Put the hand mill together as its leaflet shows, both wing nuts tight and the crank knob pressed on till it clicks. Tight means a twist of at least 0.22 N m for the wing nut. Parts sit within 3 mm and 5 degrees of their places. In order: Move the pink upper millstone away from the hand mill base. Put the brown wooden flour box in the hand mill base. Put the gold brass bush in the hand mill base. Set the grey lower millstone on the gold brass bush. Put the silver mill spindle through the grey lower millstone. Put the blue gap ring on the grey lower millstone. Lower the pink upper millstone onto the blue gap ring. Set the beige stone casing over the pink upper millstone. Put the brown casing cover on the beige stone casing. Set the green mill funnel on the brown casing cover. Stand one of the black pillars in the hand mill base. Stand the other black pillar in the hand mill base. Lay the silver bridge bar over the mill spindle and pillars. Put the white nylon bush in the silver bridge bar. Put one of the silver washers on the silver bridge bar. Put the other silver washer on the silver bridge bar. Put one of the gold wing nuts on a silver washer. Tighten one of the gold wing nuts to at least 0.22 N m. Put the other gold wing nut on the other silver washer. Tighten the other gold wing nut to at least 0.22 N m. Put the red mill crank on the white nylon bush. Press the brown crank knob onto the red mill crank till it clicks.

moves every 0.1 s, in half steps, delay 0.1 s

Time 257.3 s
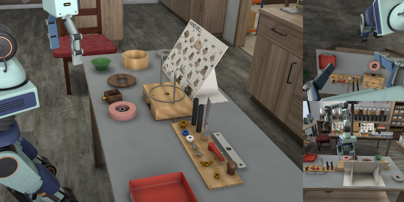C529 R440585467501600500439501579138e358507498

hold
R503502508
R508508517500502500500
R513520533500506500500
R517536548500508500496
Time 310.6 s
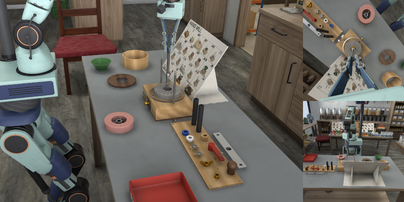C529 R518611561500600500403500524009e435517550

R498508498
R500510500
R500512500
R498512500
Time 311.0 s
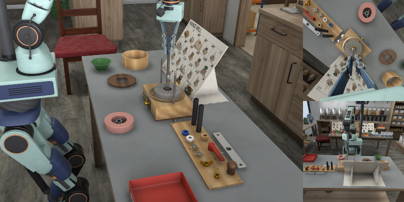C529 R518614560502600502403501524009e434517549

R498510498
R500508500
R500506500
R500504500
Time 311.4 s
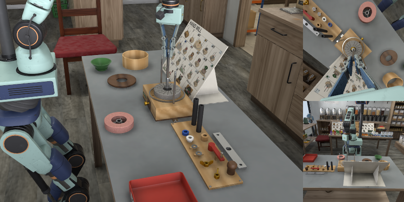C529 R518616560501600502403501524009e435517550

R500504500
R500504500
R498504500
R498506500
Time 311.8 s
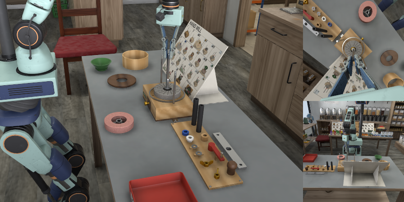C529 R518617560502600502403501524009e435517550

R500508500
R500510500
R500510500
R500510500
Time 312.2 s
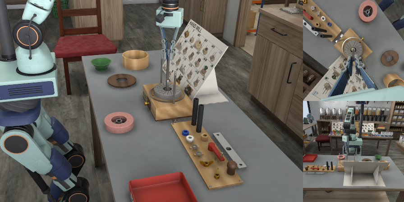C529 R518619560502600502403501524009e436517550

R500508500
R500506500
R498504500
R500504500
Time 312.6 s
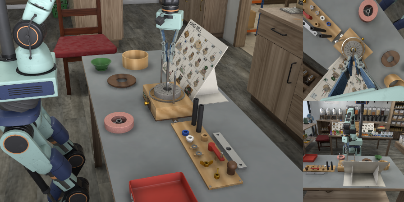C529 R518621560501600502403501524009e437518550

R500502500
R500502500
hold
R500500500
hold
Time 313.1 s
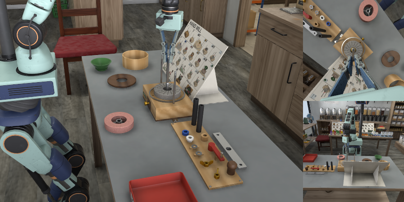C529 R518622560502600502403501524009e437518550

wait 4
R500500500500500500520
hold
hold
hold
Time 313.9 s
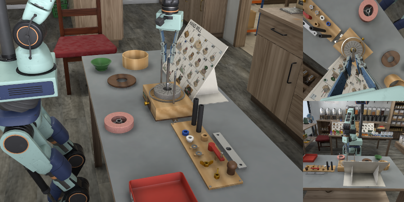C529 R518622560502600502403501524022e437518550

hold
R500488498
R502470496
R504456483
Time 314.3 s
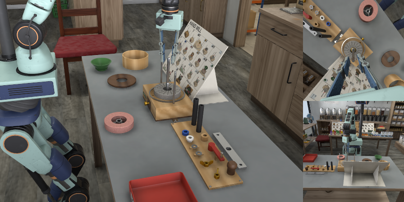C529 R518621560502600502403501524029e436518550

R509450467500500500508
R514462446
R521482429
R523512417498500502500
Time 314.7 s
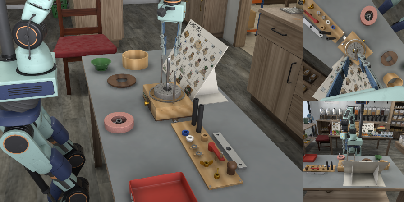C529 R520611553502600502403502524037e435516547

R527536411
R527554415
R524562421
R523568427
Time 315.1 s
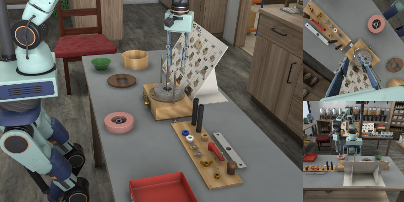C529 R525618535501600501403500524037e441521541

R521574431
R519578436
R520578438498500498500
R518580440
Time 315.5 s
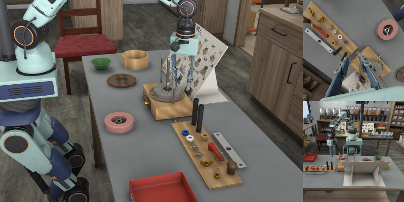C529 R530633520500600501403500524037e450529534

R516584442498500500500
R513580454
R511574469
R506562483
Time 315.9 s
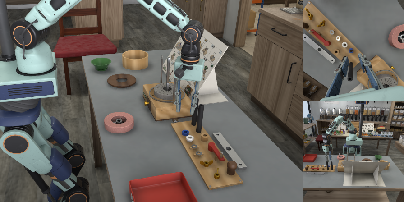C529 R533651508500600501403500524037e459540528

R503548494
R502530500
R500516502
R500508500
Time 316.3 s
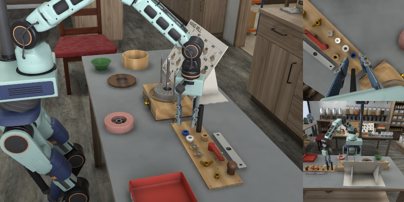C529 R534662505500600500403500524037e463546526

hold
R500500500
hold
hold
R500508502
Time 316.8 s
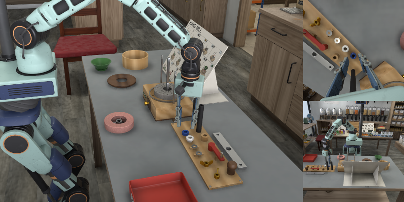C529 R534663505500600500403500524037e463546526

R502524502
R502532502
R500532500
R500520500
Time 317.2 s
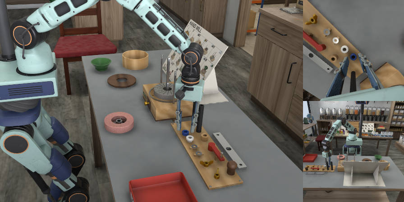C529 R535668506500600500403500524037e465548525

hold
hold
R500500500500500500462
hold
hold
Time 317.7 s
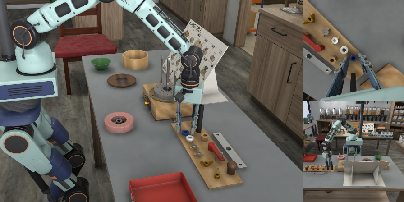C529 R535670506500600500403500524037e465550525

hold
hold
hold
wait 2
R496482504500502500500
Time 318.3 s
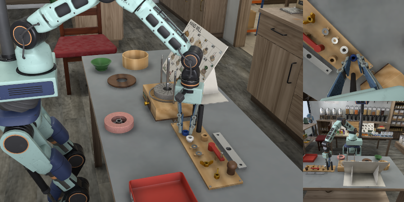C529 R535670506500600500403500524025e465550525

R493460511500504500500
R486440524500510500500
R477432535500518500500
R466426544500524500500
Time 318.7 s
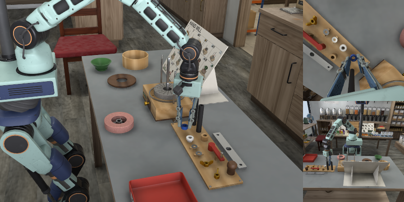C529 R533662508501600500404501528025e462544527

R457426553500528502500
R454428557500530502500e451440549
R452430557500530502500
R454428561500530502500
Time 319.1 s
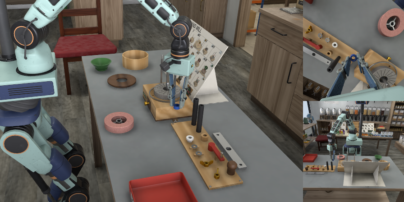C529 R524647519502600500411502546025e452530536

R456428563500532502500
R463430566500532502500
R469430572502532502500
R477430573502534502500
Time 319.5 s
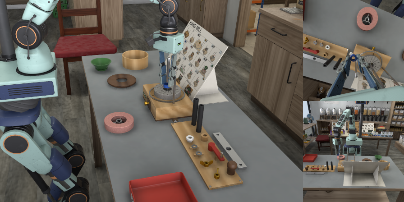C529 R515631533502600499425502566025e438519545

R488434574500534502500
R502438576500532502500
R514446575500530502500
R521462564500524502500
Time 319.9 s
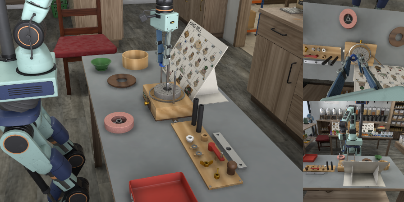C529 R512616549501600499444501583025e430514551

R526478552502518500500
R521498532502510500500
R514512515
R509516505
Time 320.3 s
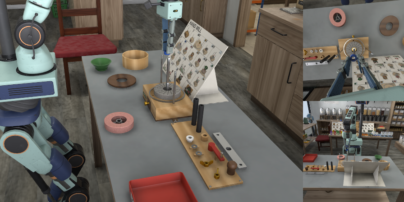C529 R516611560500600499456501590025e433516555

R504512502
hold
hold
hold
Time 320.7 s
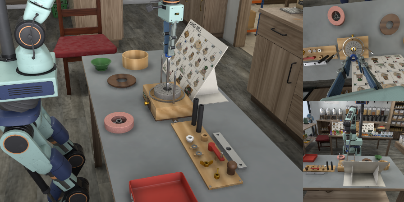C529 R517614561500600500456501590025e434517555

R500500500
R500504500
R502506500
R502510500
R502510500
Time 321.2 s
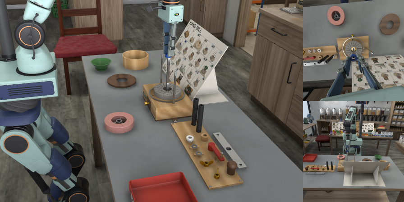C529 R517614560501600500456501590025e435517555

R500512500
R500510502
hold
hold
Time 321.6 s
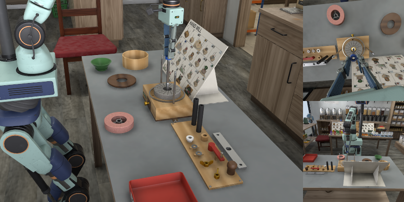C529 R518617561501600500456501590025e435518556

hold
R498522498
R496548498
R498570500500502500500
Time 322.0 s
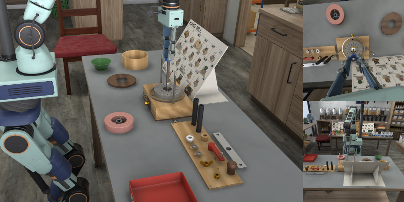C529 R517620561501600500456501590025e436518556

R502580502
R502588502
R500590500
R498576498
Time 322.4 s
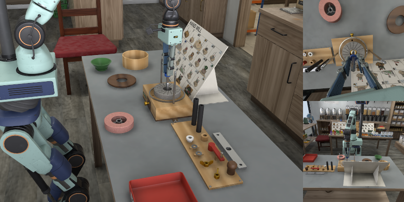C529 R517638561500600499456500590025e442523557

R498560498
R500542500
R502530500
R500514500
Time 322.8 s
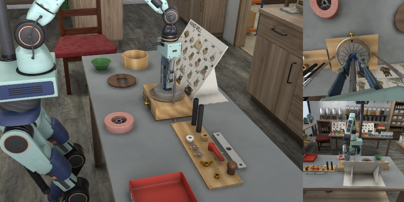C529 R518650561501600500456500590025e448527558

hold
hold
hold
R500500500500500500515
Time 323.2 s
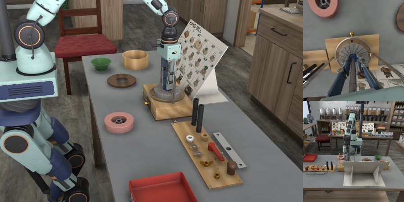C529 R517651561501600500456501590025e449528558

R500500500500500500511
hold
hold
R500498498
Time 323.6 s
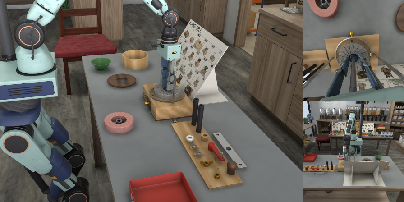C529 R517651561501600500456501590036e449528558

R491486495
R479474490
R458472478
R440480464500500500540
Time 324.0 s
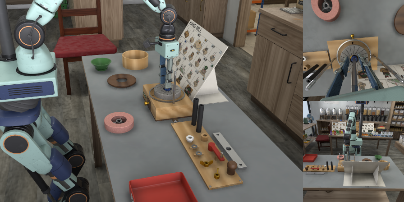C529 R514647559501600500456501590036e446526557

R430494447500500500540
R427506435500500502540
R432518425500500502540
R439526420500500502540
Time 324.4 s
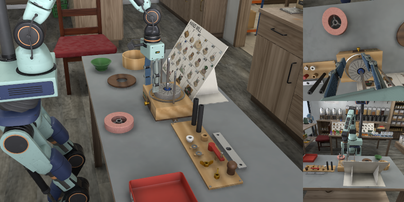C529 R499647547501600500456500590068e437518552

R438532422498500502540
R432534427498500500540
R425536437500500500530
R424538448
